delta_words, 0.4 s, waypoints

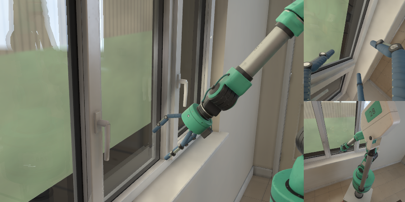R 61 544 1279, -64 74 22, 68 42 60, 128. Camera 1752, 0 28 96, 100 -2 0

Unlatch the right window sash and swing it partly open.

R right 61 up 5 away 128 tipnear 25 cw 11 tipleft 6
